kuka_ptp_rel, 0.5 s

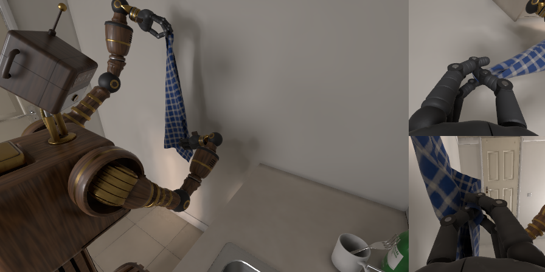R joints 38 2 89 -102 106 34, 588 -30 1019, -8 94 -34, -100 -8 0, 0, tips 0 -4 144, 23 -12 140, 0 9 149, -23 -9 142. L joints 118 -4 46 -131 105 159, 611 22 1592, 49 -75 -45, -13 45 -88, 0, tips 0 1 142, 23 13 140, 0 -12 149, -23 11 141. Torso joints 671. Camera -137 -731 1569, 72 53 -45, 59 -81 -2

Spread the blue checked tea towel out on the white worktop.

R: GRIP(0.1)
